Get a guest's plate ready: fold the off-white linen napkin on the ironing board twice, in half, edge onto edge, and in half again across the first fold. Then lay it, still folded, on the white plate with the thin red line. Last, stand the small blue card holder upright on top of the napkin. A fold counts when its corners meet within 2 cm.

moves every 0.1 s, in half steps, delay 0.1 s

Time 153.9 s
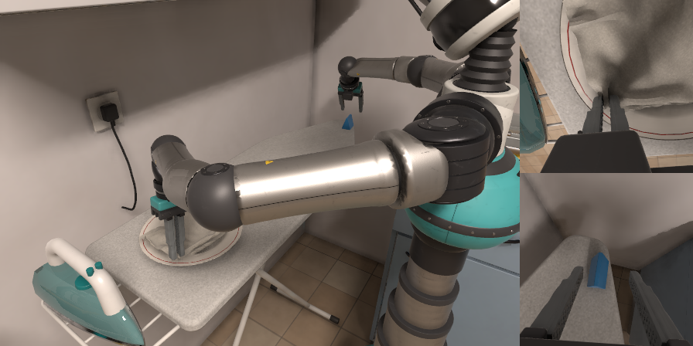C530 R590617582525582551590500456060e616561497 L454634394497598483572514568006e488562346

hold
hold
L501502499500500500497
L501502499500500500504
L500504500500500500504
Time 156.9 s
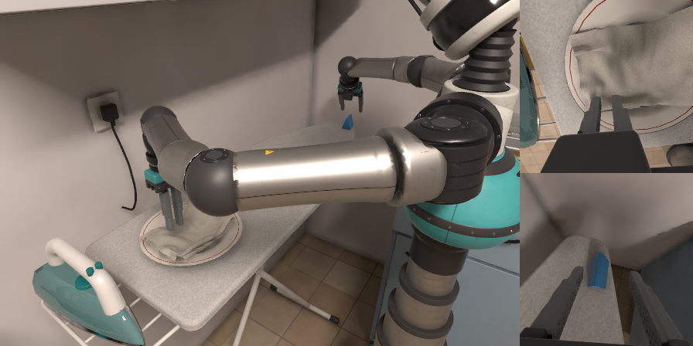C530 R590617582525582551590500456060e616561497 L452620406500600497565502576014e488558351

hold
L499500501
hold
hold
L494500497497512500540
L487500493494526500540
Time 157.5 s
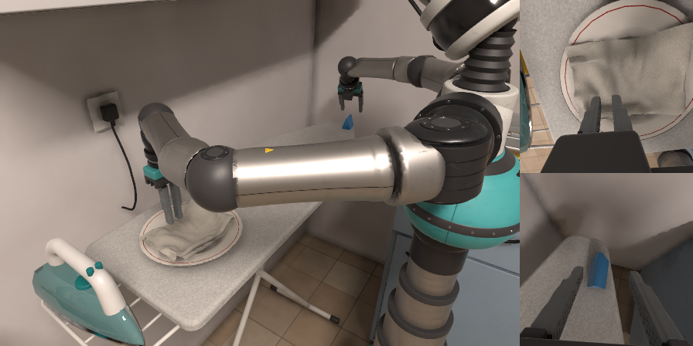C530 R590617582525582551590500456060e616561497 L451620408500600500564500577014e488558352

L483500495494532500540
L483500492493532502500
L483500492493532502500
L484502493493532502500
L486504495493532502500
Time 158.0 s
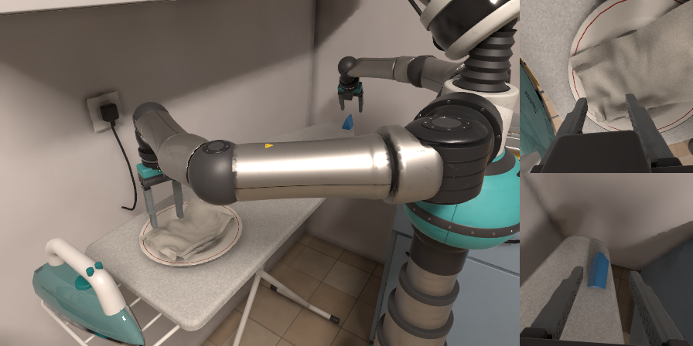C530 R590617582525582551590500456060e616561497 L447620406499600494584504554058e488558356

L486504495493532502500
L486502495493530502500
L487502496494530500500
L487504496494532500500
L487506496493532502500e499496513
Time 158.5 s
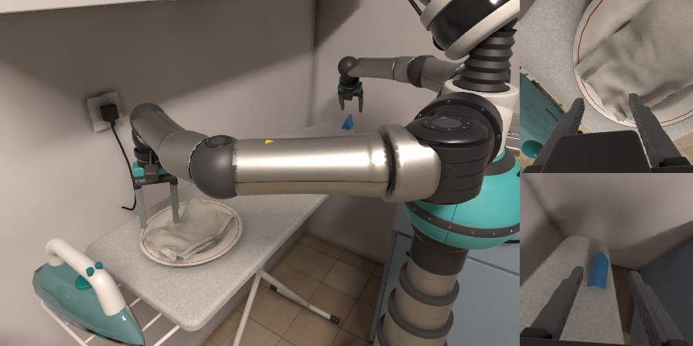C530 R590617582525582551590500456060e616561497 L443620405496599489596507527058e488558359

L490506496493532502500e499494510
L490504496493532502500
L490506496493532502500
L491508497492532500500
L492506500493532502500
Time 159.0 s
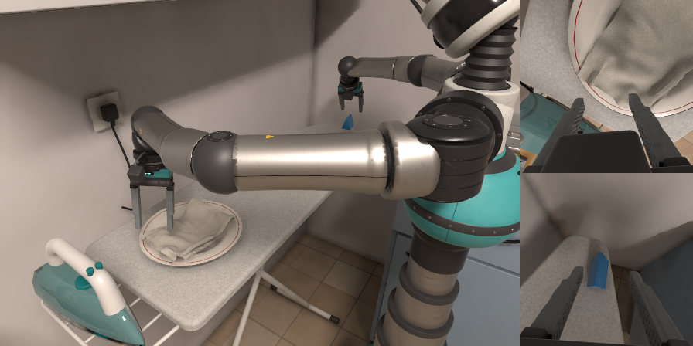C530 R590617582525582551590500456060e616560497 L440622404491598485600509496058e488557361

L491506497493532502500
L493508496494532500500
L494508497494532500500
L493508499493532502500
L493508499493532502500
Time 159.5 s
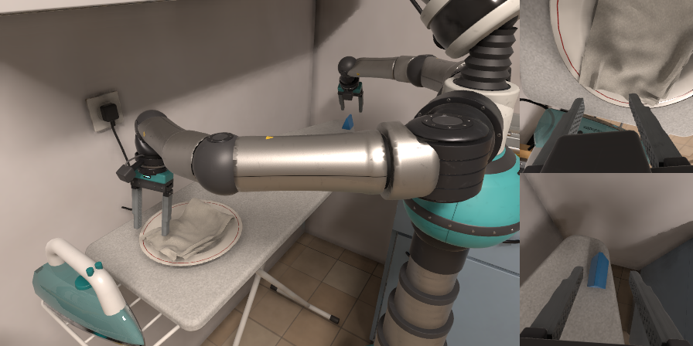C530 R590617582525582551590500456060e616560497 L438624403485597482594508466058e488558361

L494508500493532502500
L496510499494530500500
L494516497494526500500
L491522497494520500500
L493528499497510500500
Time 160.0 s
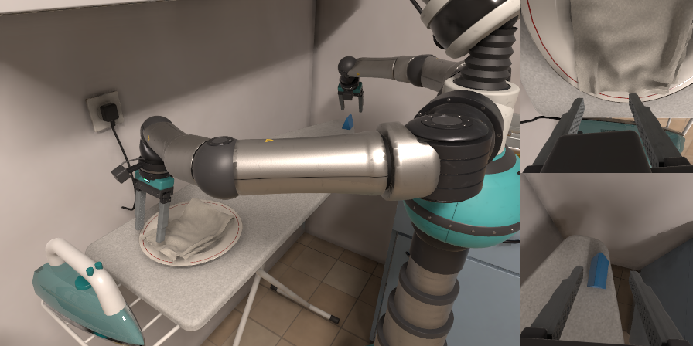C530 R590617582525582551590500456060e616560497 L436627403479596482581506441058e488560361

L496530502
L499520501
hold
L500502500
hold
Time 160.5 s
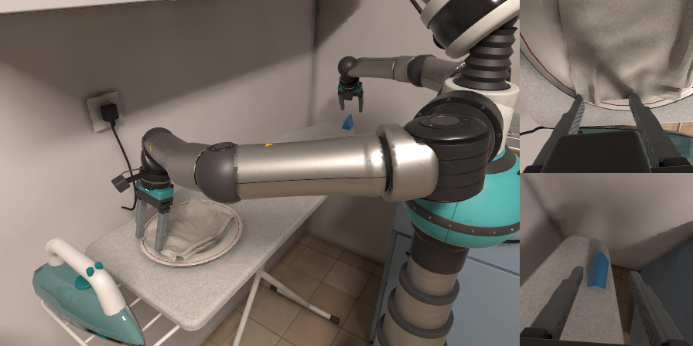C530 R590617582525582551590500456060e616560497 L436632403479596481579506439058e489562362

hold
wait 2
L500502500
L500504500
L500506500
hold
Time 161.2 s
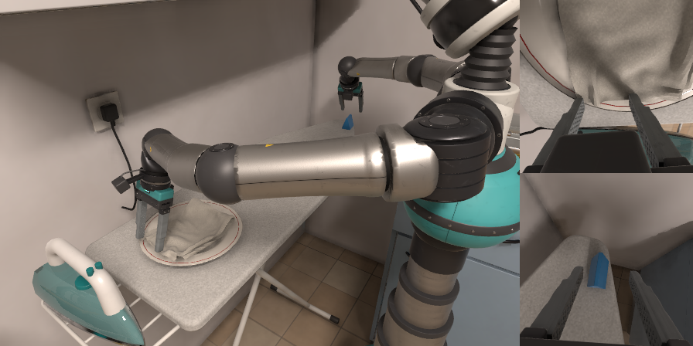C530 R590617582525582551590500456060e616560497 L435633403479596482579506439058e489562362

L500506500
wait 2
L501504499500500500508
L503504497500496500500
L504504498499494499500
L506504497499492499500
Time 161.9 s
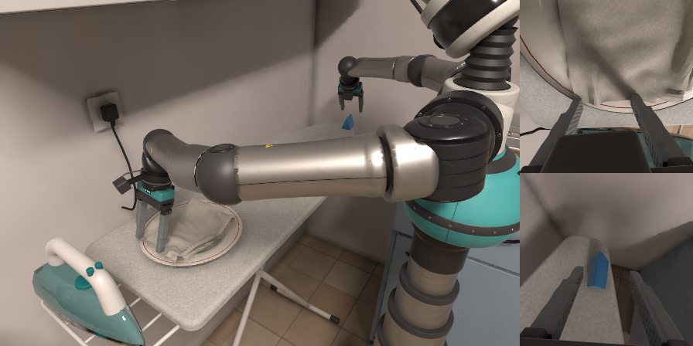C530 R591617582525582551590500456060e616560497 L436633403479596481580506441066e489563362

L504504498500494500500
L503504497500496500500
hold
hold
L501488499
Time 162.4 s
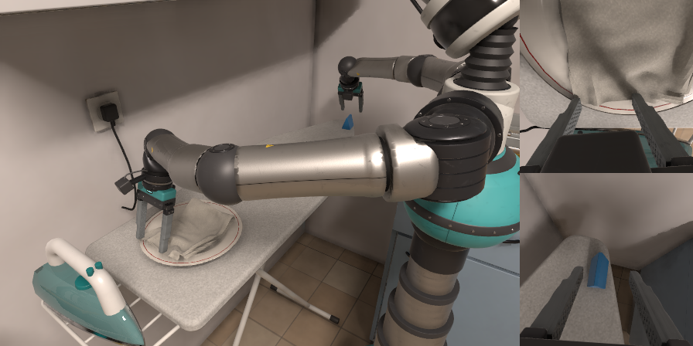C530 R590617582525582551590500456060e616560497 L437633403479596481582506444066e489563362

L503472500501500499500
L506462505508502491500
L513464509515504481500
L516470512516504477500
L519480512515504478500
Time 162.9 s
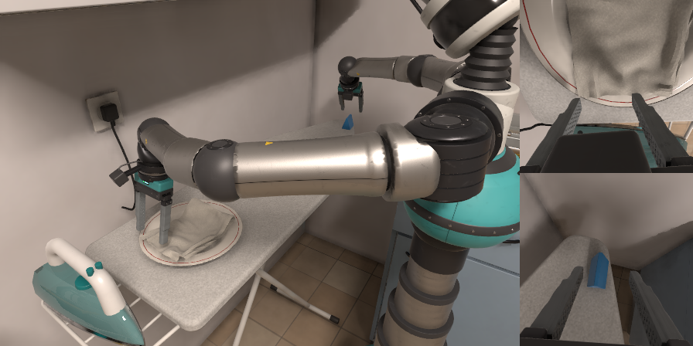C530 R590617582525582551590500456060e616560497 L439626404488599488582503443066e488559360

L513490509509502487500
L503496503504500496500
hold
L500500500
L499500501500500500493
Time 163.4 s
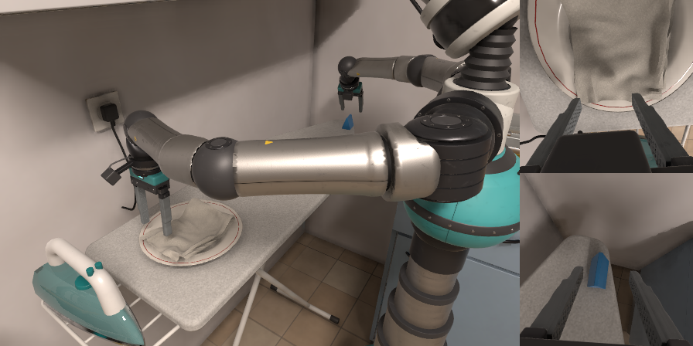C530 R590617582525582551590500456060e616560497 L441623406496600494581500442066e488559359

L489500503499494504500
L478500506497488509500
L475504509498484511493
L478508509498482511500
L482514505498482511493
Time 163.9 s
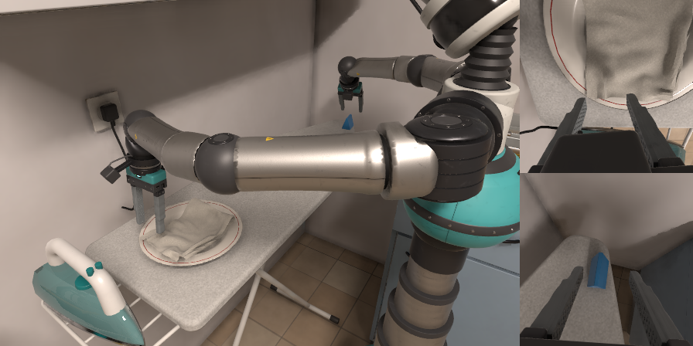C530 R590617582525582551590500456060e616560497 L436624408490599492587505451052e489559364

L486518503498484511500
L490522502499488510493
L492526503500492506500
L496526502500496503493
L499524501
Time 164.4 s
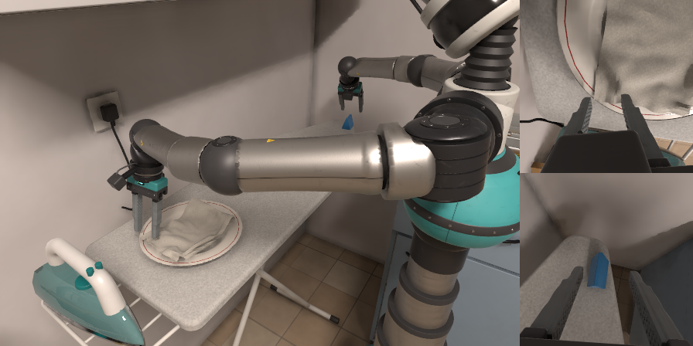C530 R590617582525582551590500456060e616560497 L433630408484598489591511460031e490562367

L500516500500500500493
hold
hold
L500500500500500500497
hold
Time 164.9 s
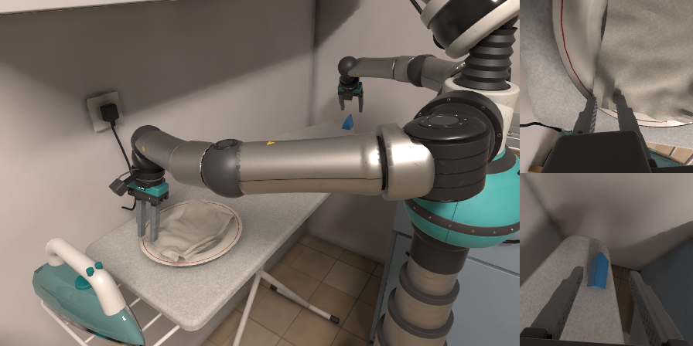C530 R590617582525582551590500456060e616560497 L433632408484598489591511460021e490563367

L500502500
L500506500
L500506500
L500504500
L500504500
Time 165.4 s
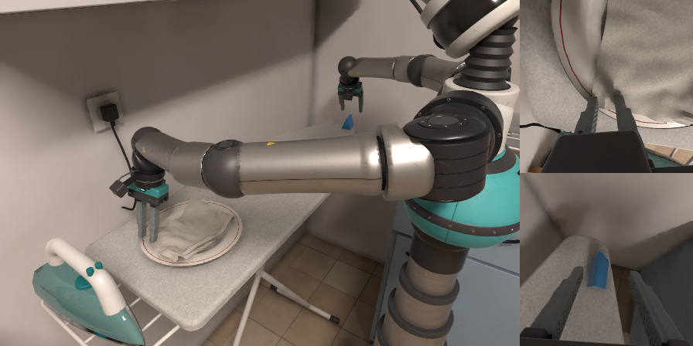C530 R591617582525582551590500456060e616560497 L433633408484598489591511460021e490564368

hold
L500504500
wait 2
L500504500500500500500
L500504500500500503500
hold
L500504497501500501500
hold
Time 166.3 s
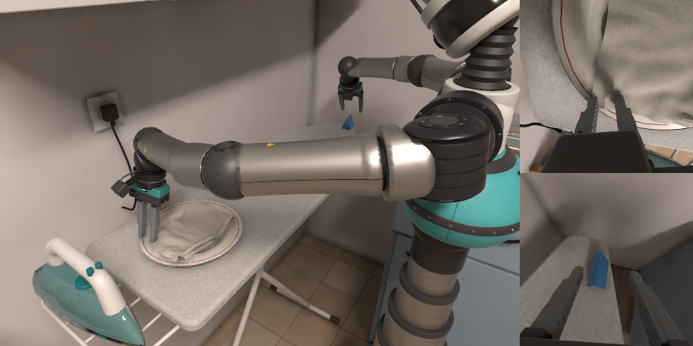C530 R591617582525582551590500456060e616560497 L433633408482598490591513460021e490564366

hold
hold
L501504499499500499493
L504506496
L507506496498500496493
L505504494497500494495
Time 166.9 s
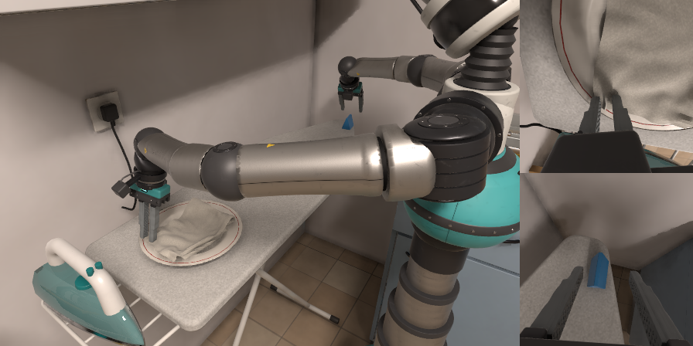C530 R591617582525582551590500456060e616560497 L434633408482598490591512460011e490564366

L504504496497500494496
L504504496
L506506497498500496497
L504506496
L504504496497500497500
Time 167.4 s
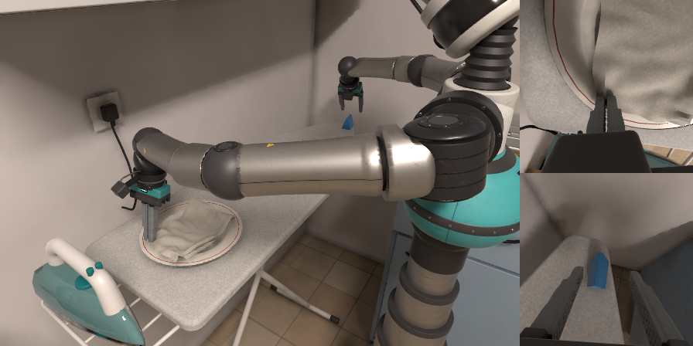C530 R591617582525582551590500456060e616560497 L435634408486598489591508460002e490564367

L503504497
hold
L500504497500500500504
hold
hold
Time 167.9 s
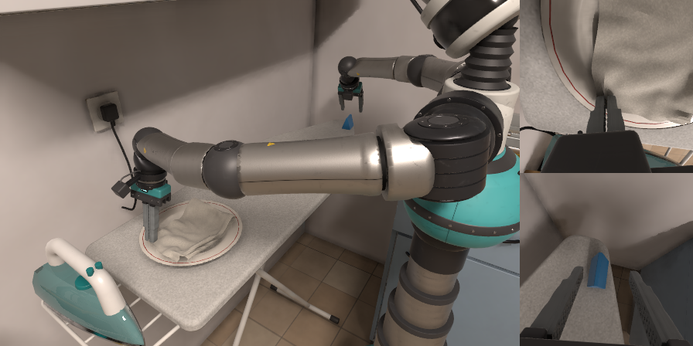C530 R591617582525582551590500456060e616560497 L435634407487598488591507460002e490564367

hold
hold
hold
L499498499
L500492500
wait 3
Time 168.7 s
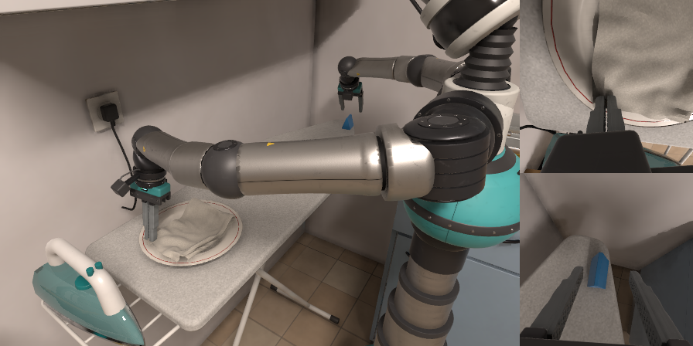C530 R590617582525582551590500456060e616560497 L435633407487598488591507460002e490564367

L499500499500500500512
hold
hold
hold
L500496500
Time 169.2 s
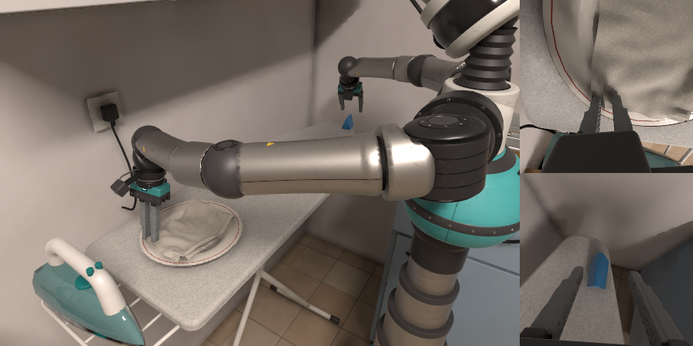C530 R590617582525582551590500456060e616560497 L435633407487598488591507460014e490564367

L504482498
L508466497501500499500
L517458491504508493500
L526460486508516486500
L535472483509518484500
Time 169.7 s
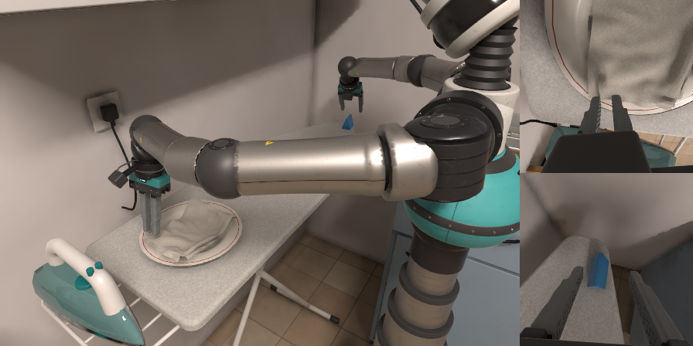C530 R590617582525582551590500456060e616560497 L439624406491599492589504455014e488560360

L538484483507516487500
L527494489503510491500
L508498497501504496500
hold
hold
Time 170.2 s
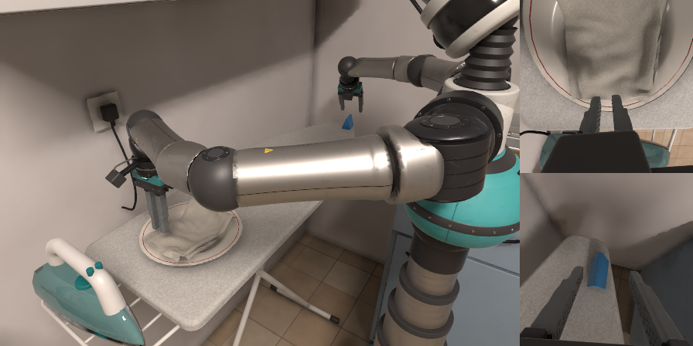C530 R590617582525582551590500456060e616560497 L444622403497600495585500448014e488560354

L489502506499500501506
L476502511497498506500
L471504514496496510500
L471508514495496511500
L473516511493498513500
